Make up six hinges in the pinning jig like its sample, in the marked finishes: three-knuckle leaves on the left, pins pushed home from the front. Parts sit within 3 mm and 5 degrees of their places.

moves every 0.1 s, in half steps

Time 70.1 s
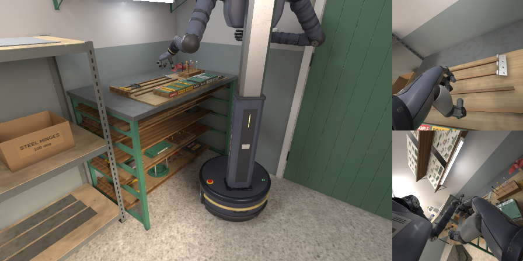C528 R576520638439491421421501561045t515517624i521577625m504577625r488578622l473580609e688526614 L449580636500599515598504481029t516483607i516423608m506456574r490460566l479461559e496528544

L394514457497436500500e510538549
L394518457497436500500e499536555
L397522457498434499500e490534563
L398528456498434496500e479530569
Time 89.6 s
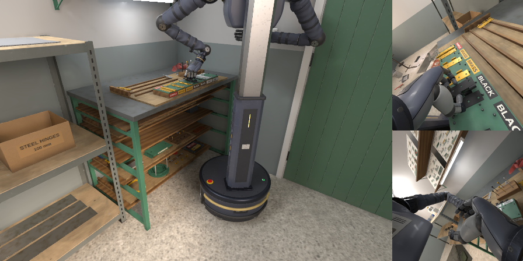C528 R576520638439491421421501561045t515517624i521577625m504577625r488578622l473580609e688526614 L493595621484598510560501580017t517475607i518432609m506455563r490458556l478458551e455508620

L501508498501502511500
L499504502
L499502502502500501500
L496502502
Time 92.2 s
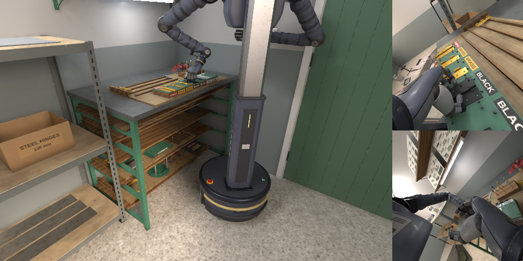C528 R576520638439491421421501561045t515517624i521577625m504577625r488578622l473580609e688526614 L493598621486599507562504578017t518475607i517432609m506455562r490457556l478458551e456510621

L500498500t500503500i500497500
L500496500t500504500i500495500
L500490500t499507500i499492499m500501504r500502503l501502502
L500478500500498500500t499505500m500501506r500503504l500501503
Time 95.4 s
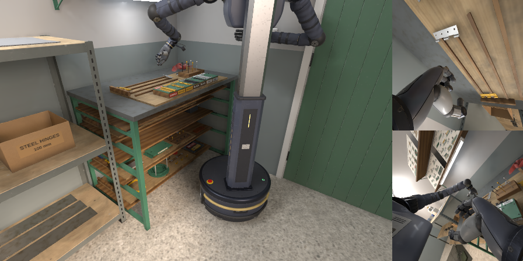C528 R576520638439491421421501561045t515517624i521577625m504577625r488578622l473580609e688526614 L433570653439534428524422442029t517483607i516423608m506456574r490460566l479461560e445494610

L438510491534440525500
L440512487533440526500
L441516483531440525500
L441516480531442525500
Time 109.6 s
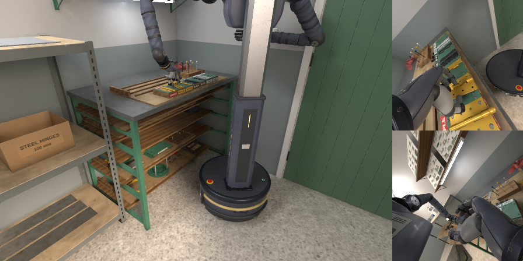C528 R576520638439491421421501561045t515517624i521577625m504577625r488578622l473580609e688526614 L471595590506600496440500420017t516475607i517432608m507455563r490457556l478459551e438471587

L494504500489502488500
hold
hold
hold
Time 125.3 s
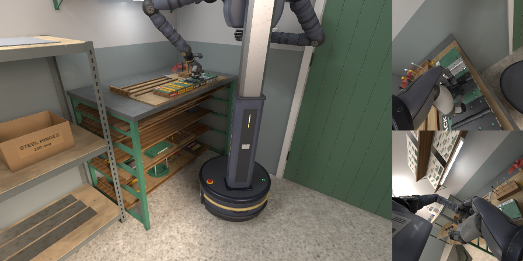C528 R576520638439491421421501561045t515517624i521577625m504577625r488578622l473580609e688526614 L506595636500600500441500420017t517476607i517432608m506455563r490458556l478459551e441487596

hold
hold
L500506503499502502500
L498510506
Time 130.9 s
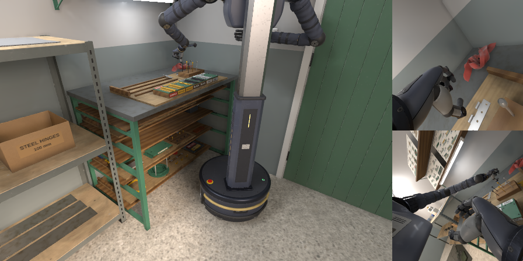C528 R576520638439491421421501561045t515517624i521577625m504577625r488578622l473580609e688526614 L469585727488597523543526414029t516483607i516423608m506456574r490460566l478461560e456504629

L511560499501488498500e532536518
L507534495
hold
hold
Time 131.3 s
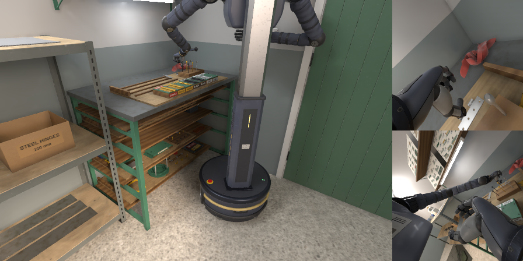C528 R576520638439491421421501561045t515517624i521577625m504577625r488578622l473580609e688526614 L470591727487597523546526415029t516483607i516423608m506456574r490460566l478461560e461509631

hold
L501504496t499504503i499496504
L501508496t499508511i499489515
L500514497t499515517i499481517
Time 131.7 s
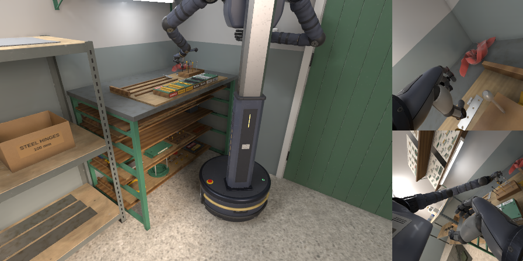C528 R576520638439491421421501561045t515517624i521577625m504577625r488578622l473580609e688526614 L470593727487597522546526415039t515489614i515414619m506456574r490460566l478461560e461509631

L500520500501498498500t499522513i500481511
L500524500t500520506i501488503
L500524500500500500500t502513500i501492498
L500522500t500506499
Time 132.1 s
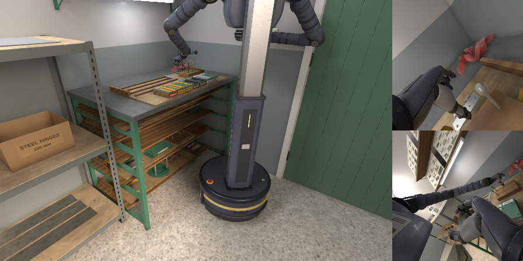C528 R576520638439491421421501561045t515517624i521577625m504577625r488578622l473580609e688526614 L470598727488597523547526415068t516510624i515398625m506456574r490460566l478461560e464512632

L500518500
L501512498
L500506500
L490502505
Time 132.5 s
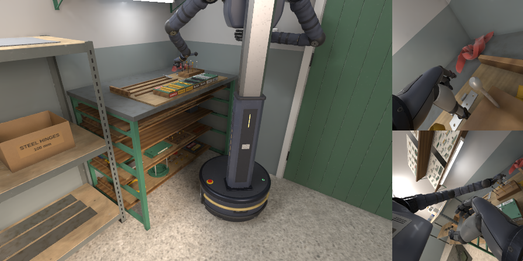C528 R576520638439491421421501561045t515517624i521577625m504577625r488578622l473580609e688526614 L470600727488597523547526415070t515512623i515399625m506456574r490460566l478461560e465514632

L482500511
L476500516
L474500517
L476500516
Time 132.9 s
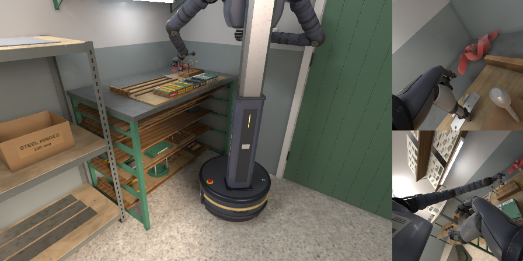C528 R576520638439491421421501561045t515517624i521577625m504577625r488578622l473580609e688526614 L464600730488597523547526415070t515512623i515399625m506456574r490460566l478461560e466514634

L479500511
hold
L499498502
L503494500t501500500
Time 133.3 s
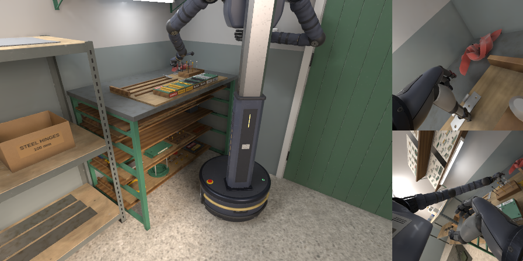C528 R576520638439491421421501561045t515517624i521577625m504577625r488578622l473580609e688526614 L462600731488597523547526415070t515512623i515399625m506456574r490460566l478461560e467514635

L504486498
L503470497e480478496
L500460497
L498472499
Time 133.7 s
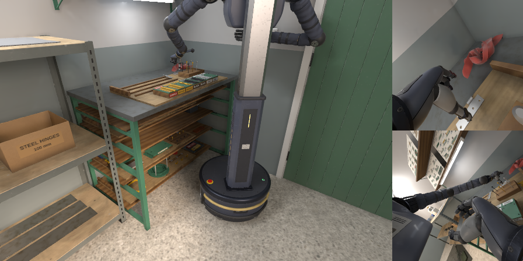C528 R576520638439491421421501561045t515517624i521577625m504577625r488578622l473580609e688526614 L463594731488597523547526416070t516512623i515399625m506456574r490460566l478461560e463510634

hold
hold
L502500501
hold
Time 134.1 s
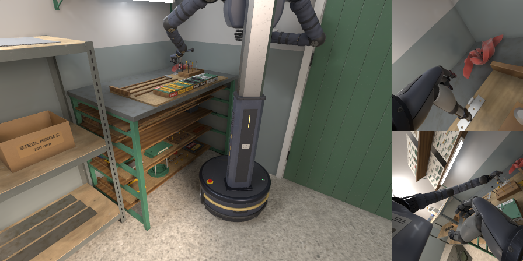C528 R576520638439491421421501561045t515517624i521577625m504577625r488578622l473580609e688526614 L463593731488597523547526415070t516512623i515399625m506456574r490460566l478461560e463509633

hold
hold
L502498501
hold
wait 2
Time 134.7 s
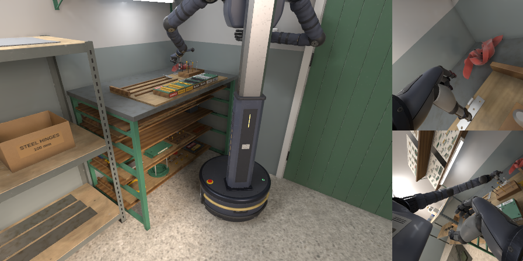C528 R576520638439491421421501561045t515517624i521577625m504577625r488578622l473580609e688526614 L463593731488597523547526415070t516512623i515399625m506456574r490460566l478461560e463509634

hold
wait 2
L501496496497492495500t499488501i499507500
L502494491492482488500t500484500i500511500
L500496484490472484500t500485498
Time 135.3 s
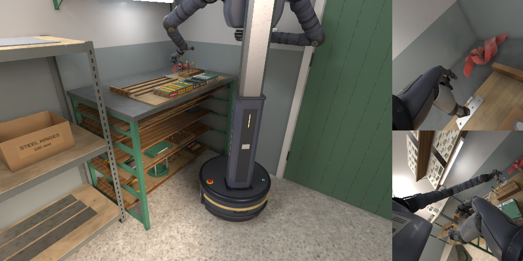C528 R576520638439491421421501561045t515517624i521577625m504577625r488578622l473580609e688526614 L463592730491598519553521418057t515502624i515405626m506456574r490460566l478461560e462508634

L498502475489466482500t500489493i500510491
L496516465489466479500t500488485i500512483
L494528458490468481500t500489486i501511484
L495528461491474486500t500495491i500503492
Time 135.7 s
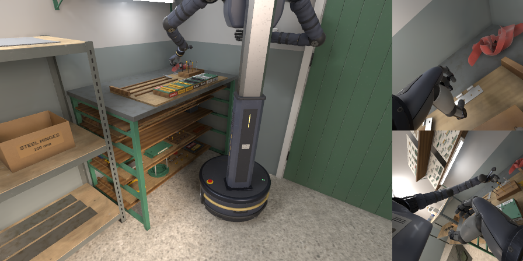C528 R576520638439491421421501561045t515517624i521577625m504577625r488578622l473580609e688526614 L463597721502599510576505435031t516485609i516422609m506456574r490460566l478461560e462509633

L498524469492480491500t500499498i500499501
L502514483494488495500t499499498i500501499
L501504496t500498498
hold
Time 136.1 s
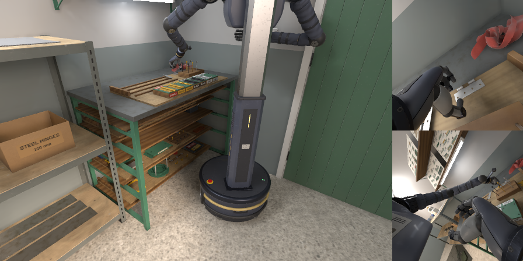C528 R576520638439491421421501561045t515517624i521577625m504577625r488578622l473580609e688526614 L463599718505600507581500441030t515484607i516422608m506456574r490460566l478461560e463511632

hold
L511522515500498500500t501497500i501504500e523508520
L520542526t501495500i501505500
L517538520500498500500i501505500
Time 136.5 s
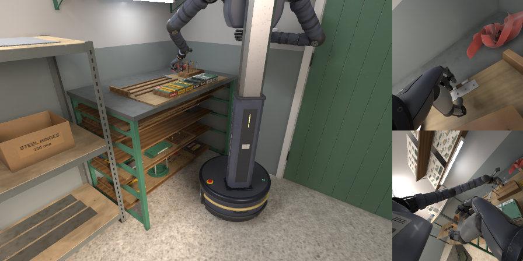C528 R576520638439491421421501561045t515517624i521577625m504577625r488578622l473580609e688526614 L466605722505600507581500442023t516480607i517427608m506456574r490460566l478461560e468513636

L506528508i500504500
L500518500t500498500
L498510496
Lt500499500
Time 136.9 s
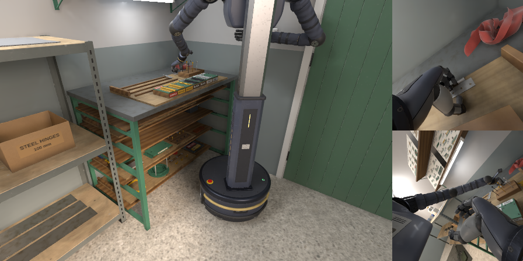C528 R576520638439491421421501561045t515517624i521577625m504577625r488578622l473580609e688526614 L466608722505600507582500442019t516477607i517430608m506456574r490460566l478461560e471515638

L500502500t500500499i500503499m500500499r500500499l500500499
Lt500497499i501505498m500500497r500500497l501500498
Lt500499500i500499500m499500500r500500499l501500500
Lt501497501i500503501m500500501r500500501
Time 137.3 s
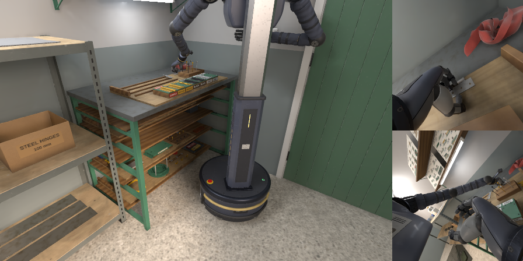C528 R576520638439491421421501561045t515517624i521577625m504577625r488578622l473580609e688526614 L466608722505600507582500442016t516475606i517432607m506456573r490460565l479461559e471516638

Lt501496501i500503502l500500501
hold
Lt501496500i501505500
Lt500497500i500505500
Lt500501500i500501500
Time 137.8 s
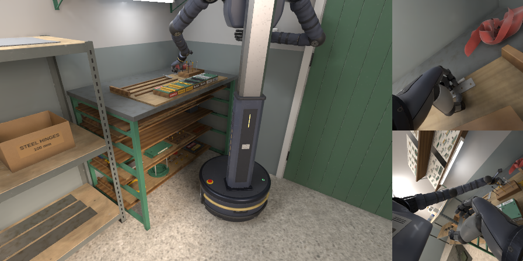C528 R576520638439491421421501561045t515517624i521577625m504577625r488578622l473580609e688526614 L466608722505600507582500442011t517472607i517436609m506456574r490460566l479461559e471515638

Lt500499498i501503498m500500499r500500499l500500499
Lt500497498i501504498m500500497r500500497l501500497
hold
L500502500t500496499i500505499m500500497r500500497
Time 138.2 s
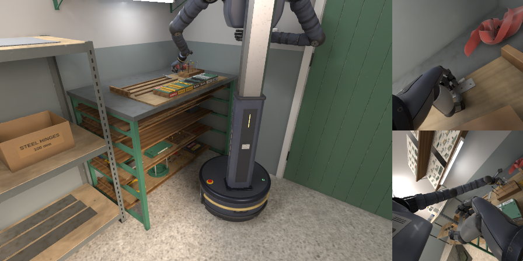C528 R576520638439491421421501561045t515517624i521577625m504577625r488578622l473580609e688526614 L466608722505600507582500442011t517472607i518436608m506456571r490460564l479461557e471515638

Lm500500497r500500497l501500497
Lm500500497
Li501505498m500500497r500500497
Lm500500497r500499497l500499498
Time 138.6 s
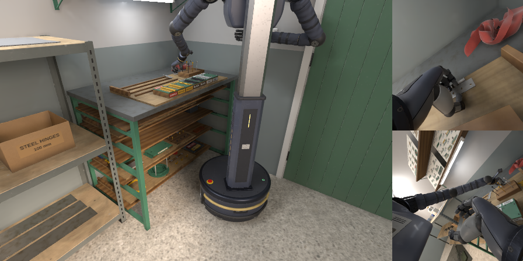C528 R576520638439491421421501561045t515517624i521577625m504577625r488578622l473580609e688526614 L466608722505600507582500442011t517472607i518436608m506456568r490460560l479461554e471515638

hold
Lm500500497
hold
L500502500t501495498i501506498m500499499r500499499l500499499
L500498500t501493497i501508497m500499499
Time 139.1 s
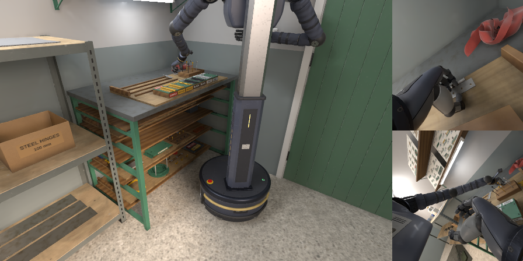C528 R576520638439491421421501561045t515517624i521577625m504577625r488578622l473580609e688526614 L466608722505600507582500442011t518472607i518436608m506456565r490459558l479460552e471515638

L500492500m500499499r500499498
L499484502t500492496i501509496l500499499
L502474504503502500500m500500499r499499498
L504466511506508500500
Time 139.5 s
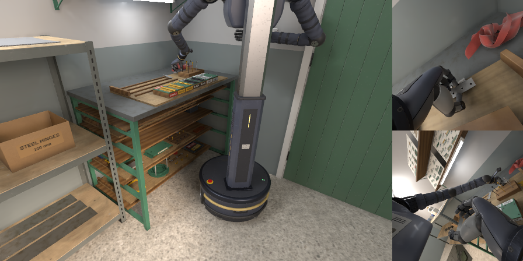C528 R576520638439491421421501561045t515517624i521577625m504577625r488578622l473580609e688526614 L466604723505600508581500441011t518472607i517436609m506455563r490458556l478458551e469514637

L506458524509514502500
L514444539514526505500
L520434550519540506500e473470498
L529426549523548507500e470466495
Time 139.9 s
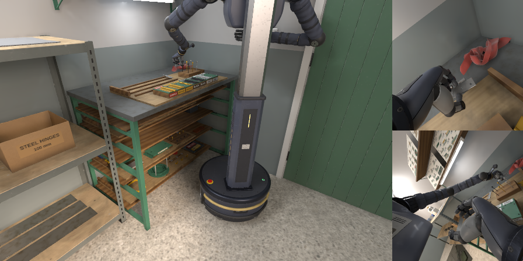C528 R576520638439491421421501561045t515517624i521577625m504577625r488578622l473580609e688526614 L469593731505598517568509427011t518472607i517436609m506455563r490458556l478458551e464509636

L536424544525554511500
L540430533524556513500
L543436521522556514500
L545442510522556514500
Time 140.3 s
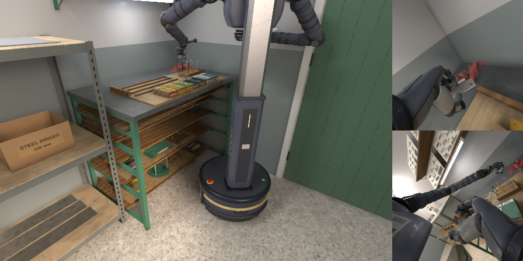C528 R576520638439491421421501561045t515517624i521577625m504577625r488578622l473580609e688526614 L479576739506594534525531408011t518472607i517436609m506455563r490458556l478458551e458503633

L547448501519558514500
L548454491518558516500
L547458486518556516500
L548466478517556517500
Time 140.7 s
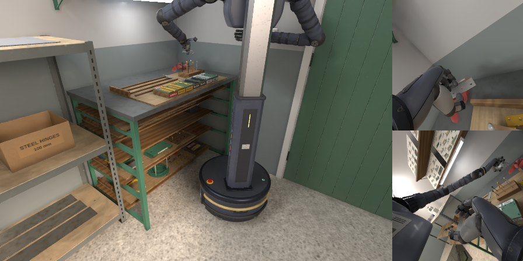C528 R576520638439491421421501561045t515517624i521577625m504577625r488578622l473580609e688526614 L490565737511590543480544412011t518472607i517436609m506455563r490458556l478458551e454499629

L549468471515558516500
L547474464515558516500
L544478462515556516500
L543484458514556518500
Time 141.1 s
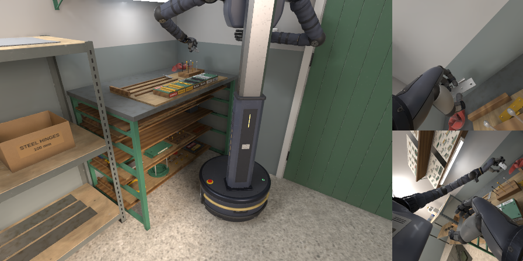C528 R576520638439491421421501561045t515517624i521577625m504577625r488578622l473580609e688526614 L501560729518586547440548436011t518472607i517436609m506455563r490458556l478458551e451496626

L544486456514558518500
L542490452514558518500e497496497
L539494449514558518500e498498499
L537500445512558516500
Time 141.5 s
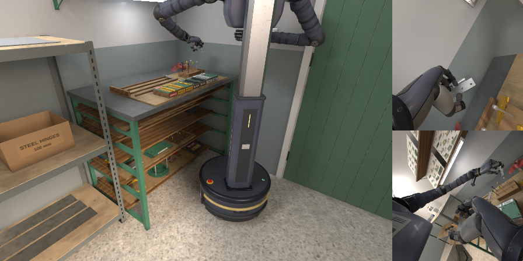C528 R576520638439491421421501561045t515517624i521577625m504577625r488578622l473580609e688526614 L510558718527584546413542475011t518472607i517436609m506455563r490458556l478458551e450494626

L536500447512558516500
L536504447512558516500
L533508447511558518500
L531512447510558516500
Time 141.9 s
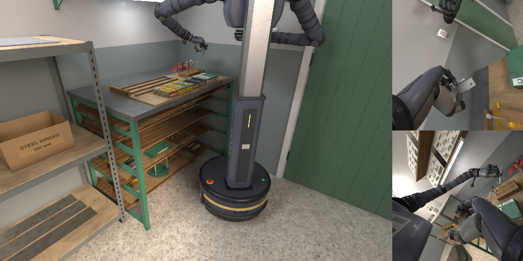C528 R576520638439491421421501561045t515517624i521577625m504577625r488578622l473580609e688526614 L518560706535584540406530519011t518472607i517436609m506455563r490458556l478458551e450492628

L529514446510558516500
L528518447510560516500
L526518449510560516500
L524520452510558519500
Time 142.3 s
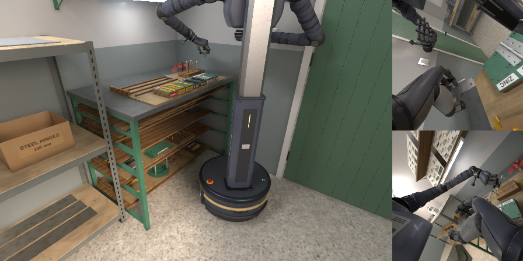C528 R576520638439491421421501561045t515517624i521577625m504577625r488578622l473580609e688526614 L523564693540586530422515561011t518472607i517436609m506455563r490458556l478458551e453492633

L522522453510558519500
L520526456507558519500
L518528458507558519500
L519530460506558521500e533496545
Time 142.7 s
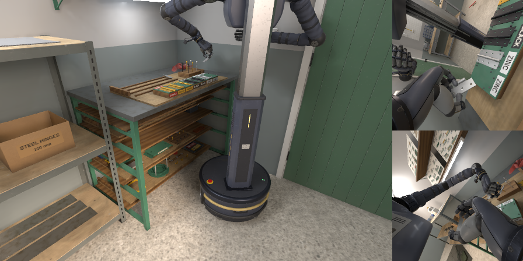C528 R576520638439491421421501561045t515517624i521577625m504577625r488578622l473580609e688526614 L527570683538591518456501590011t518472607i517436609m506455563r490458556l478458551e458492641

L516530464507558522500t499493497i502510495r500499499
L514532469506556524500
L514534472505556525500
L514536478505556525500
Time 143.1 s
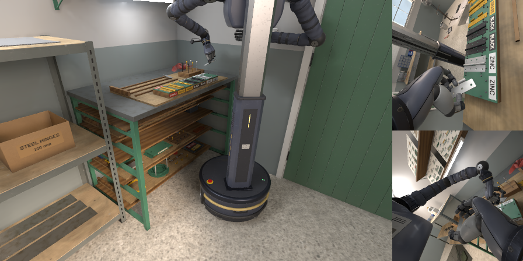C528 R576520638439491421421501561045t515517624i521577625m504577625r488578622l473580609e688526614 L530578676527596508499492600011t517472607i518437609m506455563r490457556l478458551e467493651

L513538482505556525500
L513538488505554528500
L514538491505552531500
L512538495504550532500
